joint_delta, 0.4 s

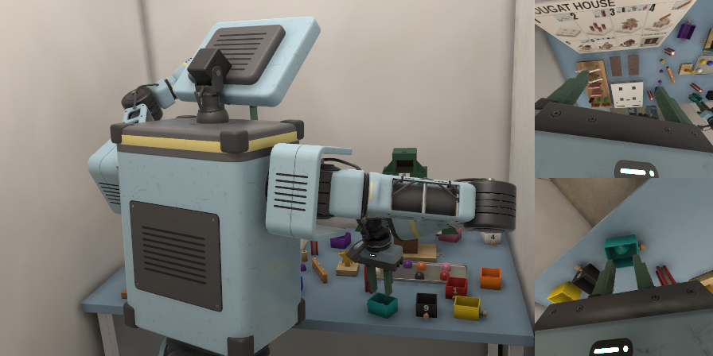R joints 81 64 -104 137 -122 76 84, 277 -257 67, 10 -1 -100, 9 100 0, 30. L joints 119 44 -88 81 -76 109 -140, 480 296 414, 0 0 -100, 0 -100 0, 110. Torso joints 520. Base. Camera -937 -794 765, 78 55 -28, 55 -83 -8

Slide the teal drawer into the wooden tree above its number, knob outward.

R517478499469566501338532 L500500500500500500500500 B500500500
